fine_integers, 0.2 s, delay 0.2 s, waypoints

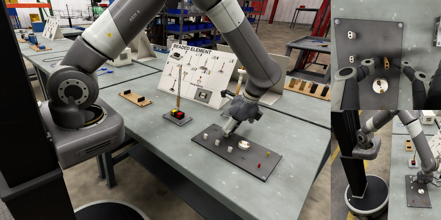R 576 -210 40, 4 26 -96, 99 8 7, 26, tips 0 -26 175, 30 125 157, 0 24 178, -30 123 159. Camera -52 -535 504, 56 66 -50, 77 -64 2
57554,-21012,4026,-20040,-21987,-3409,2632,0,-2593,17542,3034,12454,15719,0,2369,17809,-3034,12275,15880

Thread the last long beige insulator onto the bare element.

57514,-20862,4020,-19910,-22115,-3427,1605,0,-2102,17591,3034,12421,15757,0,1712,17815,-3034,12481,15687
